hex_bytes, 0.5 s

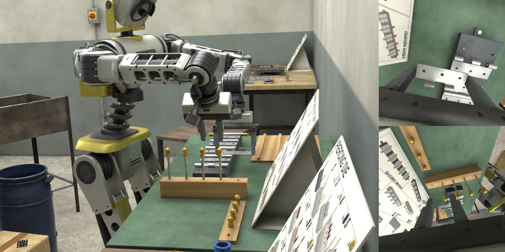R 41 306 1256, 10 85 52, -98 0 19, 33. L 120 433 1556, 0 100 0, -98 0 20, 100. Base. Camera 511, -1 22 98, 100 5 0

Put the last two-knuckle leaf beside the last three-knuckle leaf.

800800800800800800B44A65B1087D7F57EC7E92C3800800800
